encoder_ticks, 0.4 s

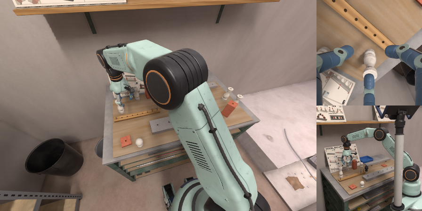R joints -28 34 69 -4 72 -72, 516 276 178, -1 0 -100, -20 98 0, 54, tips 0 -35 147, 30 17 146, -30 17 147. Torso joints 280. Base. Head -14 50. Camera 47 191 646, 62 -16 -77, -24 -97 0
1726,2430,2831,2005,2862,1229,54,0,-35,147,30,17,146,-30,17,147,280,0,0,2048,1889,2616

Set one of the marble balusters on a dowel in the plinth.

1708,2607,2532,2004,2982,1349,54,0,-34,147,30,17,146,-30,17,147,280,0,0,2048,1889,2617
